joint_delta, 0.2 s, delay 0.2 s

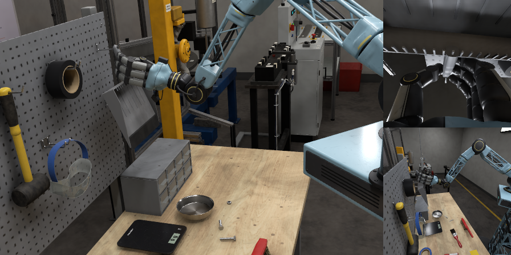R joints -8 54 16 97 147 77 92, 886 433 1537, 63 70 34, -73 68 -5, 15, tips 0 -19 175, 30 15 177, 0 19 178, -30 16 177. Torso joints 905. Camera -595 848 1883, 85 -37 -37, -43 -90 -8

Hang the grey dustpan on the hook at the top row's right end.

R495550512451500563480485t500524489i500491496m500478490r500489496
